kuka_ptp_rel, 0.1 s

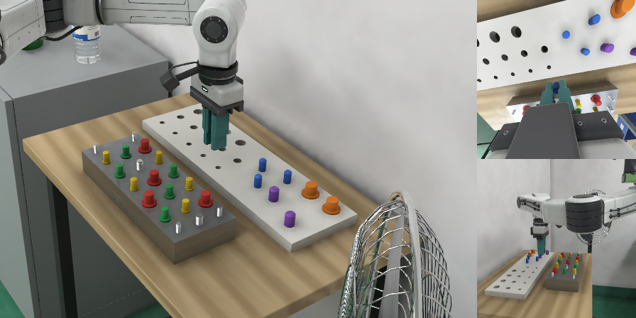R joints -55 81 87 104 -81 -95 -48, 772 15 896, 1 0 -100, 0 -100 0, 13. Torso joints 353. Base. Camera 120 -883 1560, 52 66 -54, 80 -59 5

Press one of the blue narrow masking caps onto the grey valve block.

PTP_REL {A1 -3.70, A2 -0.31, A3 0.22, A4 3.18, A5 0.05, A6 -0.36, A7 0.54}
GRIP(0.0)
